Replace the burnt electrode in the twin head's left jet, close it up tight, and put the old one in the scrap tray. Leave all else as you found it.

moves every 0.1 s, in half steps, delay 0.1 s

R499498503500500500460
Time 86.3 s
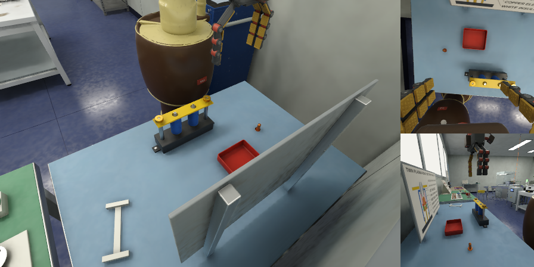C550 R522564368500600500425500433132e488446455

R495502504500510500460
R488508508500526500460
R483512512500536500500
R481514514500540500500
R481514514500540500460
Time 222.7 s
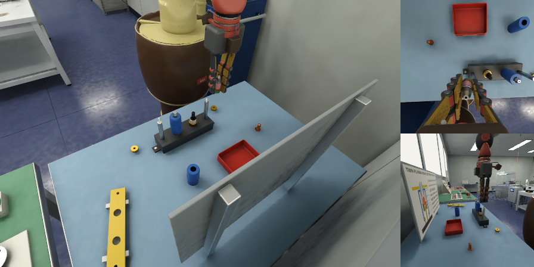C550 R516595377499600500417499444020e490453448

R561566527
R544578520
R525592513
R511594507
R501594504
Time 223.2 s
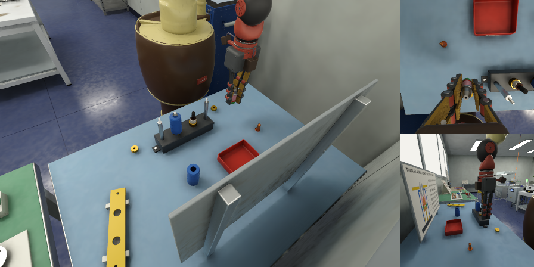C550 R530613383499600500417499444020e501460439

R496586501
R496570501
R496552501
R498532501
R499520503
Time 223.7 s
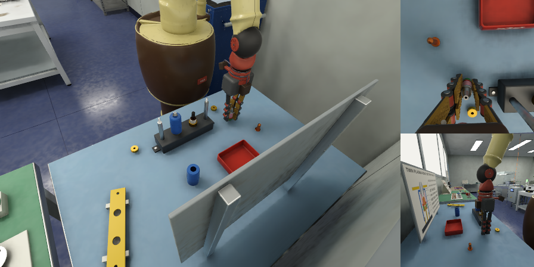C550 R530633383500600500417500444020e507472428

R499508503
hold
hold
hold
R498500501500500500514
hold
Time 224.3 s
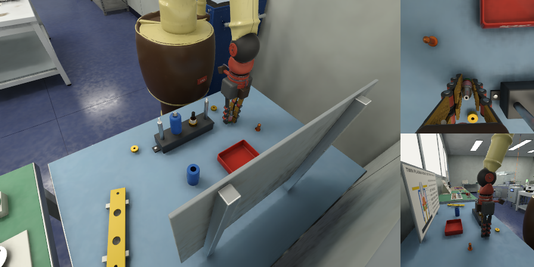C550 R530636383500600500417500444020e508474426

hold
hold
hold
hold
hold
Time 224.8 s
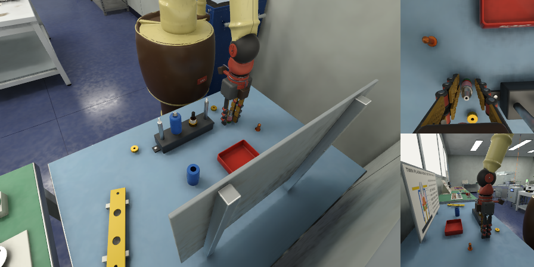C550 R530636383500600500417500444034e508474426

hold
R499482503
R499462503500500500492
R500432500
R498412501
R498396501
R496392501
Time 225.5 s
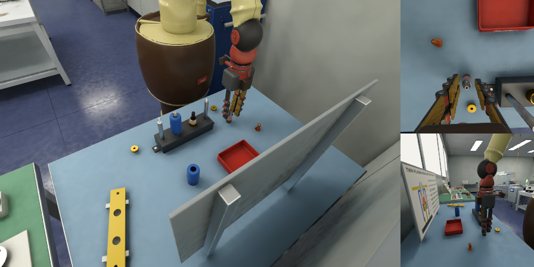C550 R530625383500600499417500444034e504467433

R486392494
R469398487
R442418476
R419440469
R403466463
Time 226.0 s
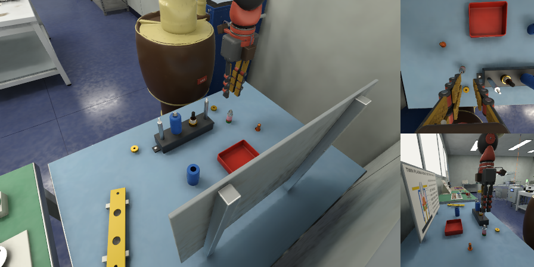C550 R524600381501600499418500443026e494454446

R399480458
R400498460
R407510464
R432532477
R460548487
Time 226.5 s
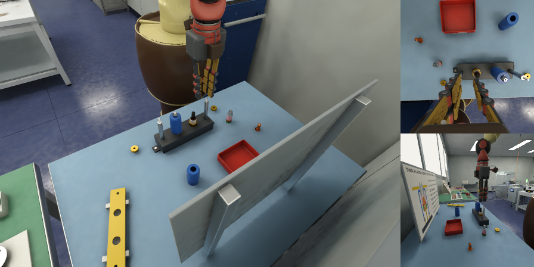C550 R501597371501600500417501444026e485454444

R482552497
R494542500
R499522503
hold
hold
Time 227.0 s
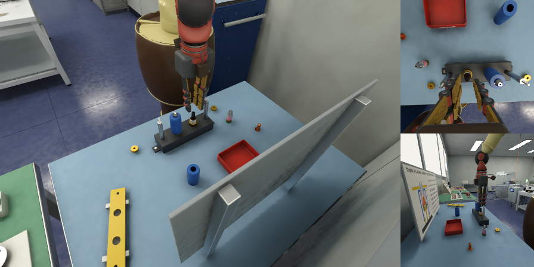C550 R495608369500600500417500444026e484458436

hold
hold
R501510502
R501524502
R499536504
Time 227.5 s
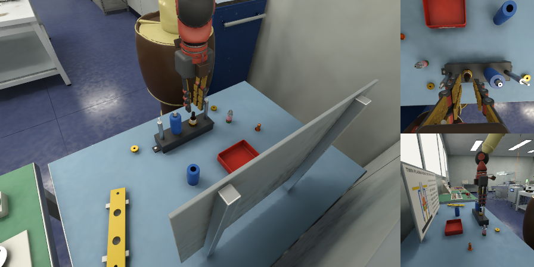C550 R495608369500600500417500444026e484459436

R501538502
R499532504
R501520502
R499508503
hold
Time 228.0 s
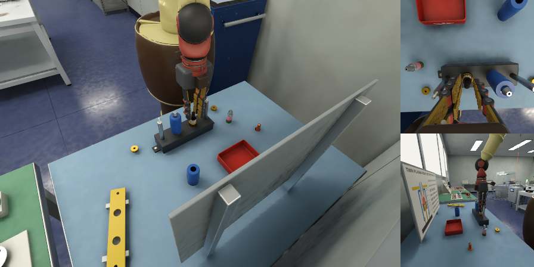C550 R495617369500600500417500444026e485463430

hold
R501496504500500500474
hold
hold
hold
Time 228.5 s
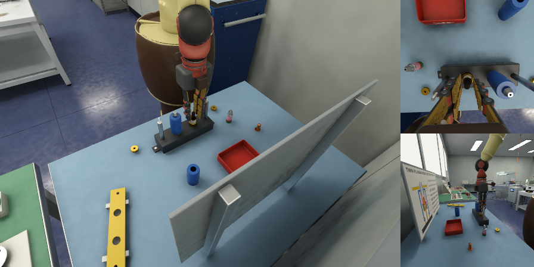C550 R495617369500600500417500444026e485463430

hold
hold
hold
hold
hold
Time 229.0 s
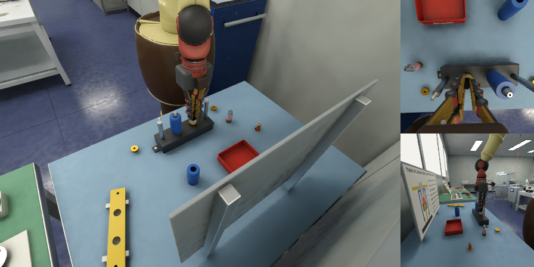C550 R495617369500600500417500444010e485463430

hold
hold
hold
R501488504
R501478504
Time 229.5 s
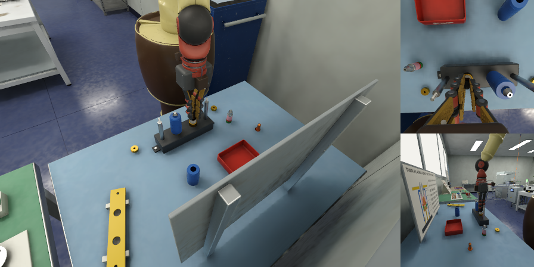C550 R495617369500600500417500444009e486463430

R501470504
R501468504
R501470502
R498474501
R499484503
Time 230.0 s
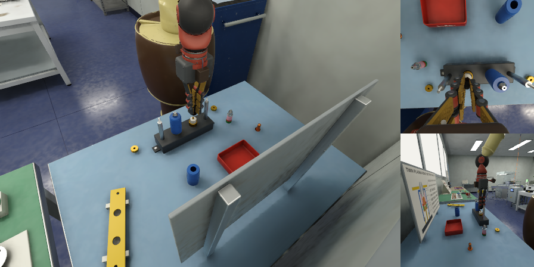C550 R496611369500600500417500444009e485460434

R499492503
R501496502
hold
hold
R511498495
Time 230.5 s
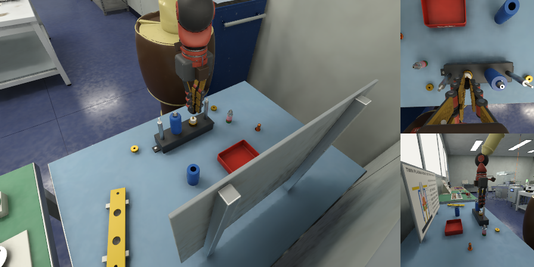C550 R495610369500600500417500444009e485459435

R526500483
R546502467
R561502454
R573504444
R579504438
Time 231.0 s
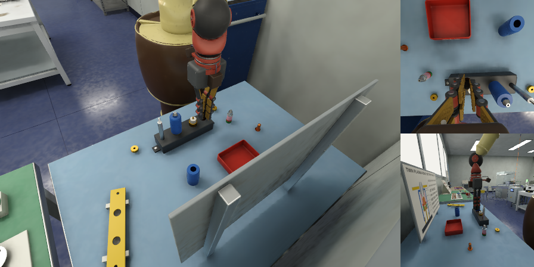C550 R505611361500600500417500444009e489462430

R582504439
R582504439497500499500
R580510440
R576516441
R568530448
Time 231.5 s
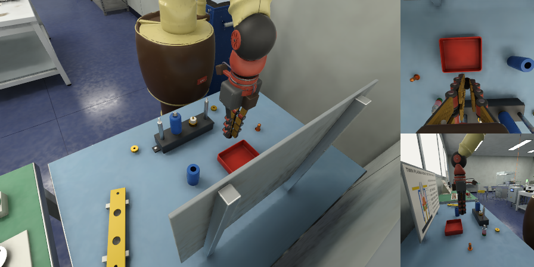C550 R525613345499600500417500444009e499471419

R553544461
R531544478
R514534491
R502516499
hold
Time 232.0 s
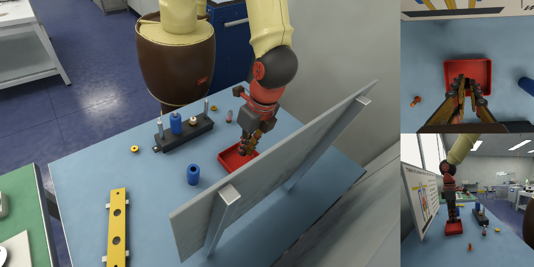C550 R535624337500600500417500444009e507482410

hold
hold
hold
R501512502
R499528504
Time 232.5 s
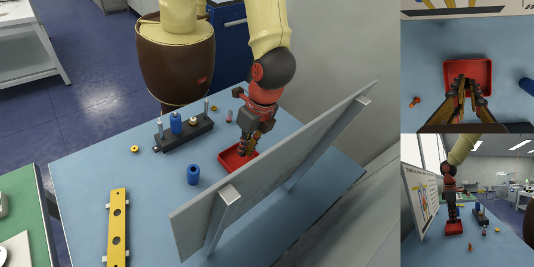C550 R535624337500600500417500444009e507483409

R499540504
R501536502
R499528503
R499518504
hold
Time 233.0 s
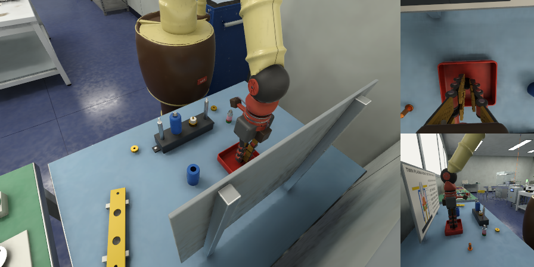C550 R535633337500600500417500444009e508488406

hold
R501500502500500500517
hold
hold
hold
hold
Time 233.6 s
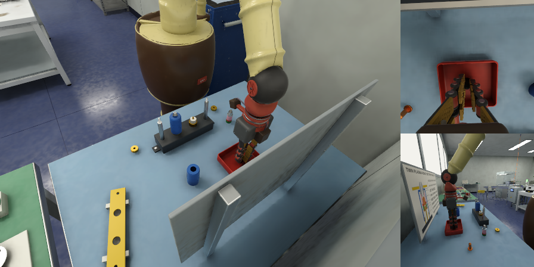C550 R535633337500600500417500444009e508489406

hold
hold
R499494504
hold
hold
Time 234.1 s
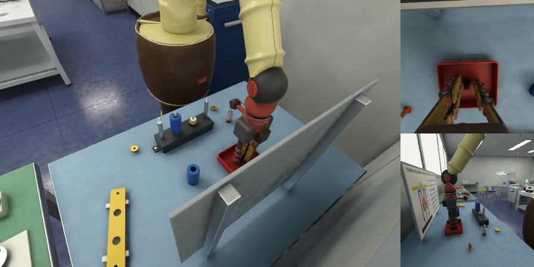C550 R535634337500600500417500444026e508489406

hold
R501482502
R499464503
R502442506
R507434515
R522442537
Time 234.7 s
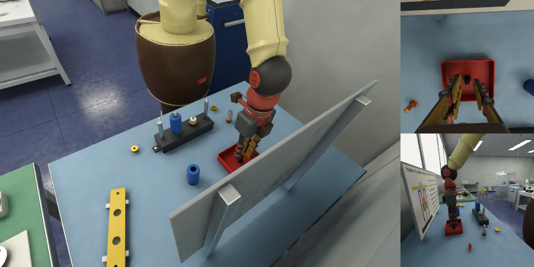C550 R535626338500600500417500444026e507485408

R535462560
R548486579
R554500586
R556510592
R554510588
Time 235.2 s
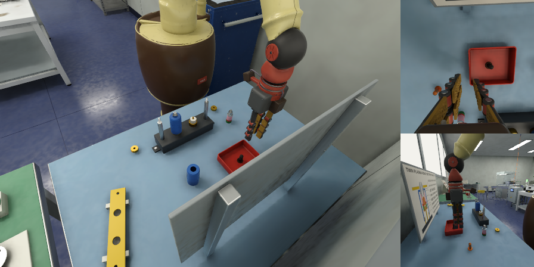C550 R546621354500600499417499444026e511477418

R549512585
R545510576
R533508559
R521502540
R508500519
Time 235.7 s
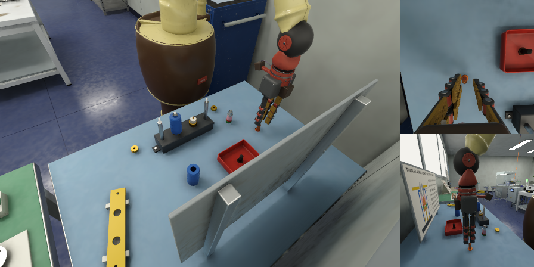C550 R557624372500600499417499444026e518474427

R502498506
hold
hold
hold
hold
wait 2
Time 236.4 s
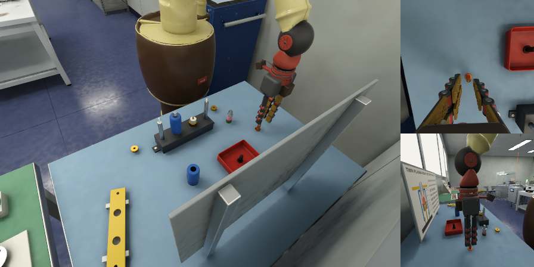C550 R558624374500600500417500444026e519474428

hold
R494510500
R491522499
R492536500
R496538499
R496532501
R498520501
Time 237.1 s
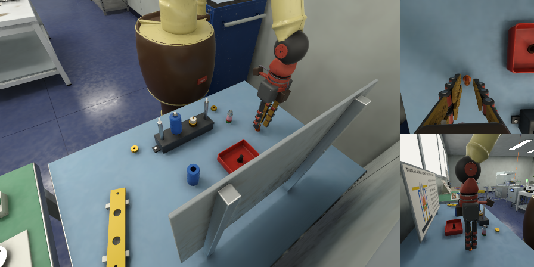C550 R557631373500600500417500444026e520478425

R499506503
R499500503
hold
R498498501500500500474
hold
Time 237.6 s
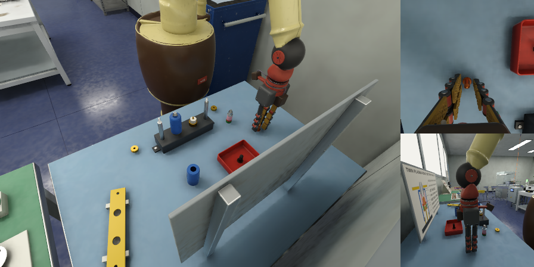C550 R557634373500600500417500444026e521480424

hold
hold
R498496501
hold
hold
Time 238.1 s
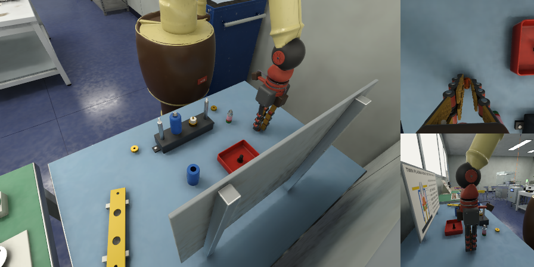C550 R557634373500600500417500444011e521480424

hold
hold
hold
hold
hold
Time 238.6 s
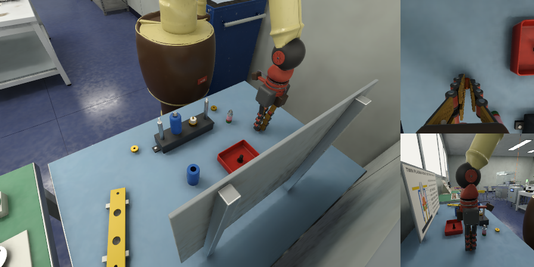C550 R557634373500600500417500444009e521480424

R498488501
R498480501
R498470501
R499466503
R498468501
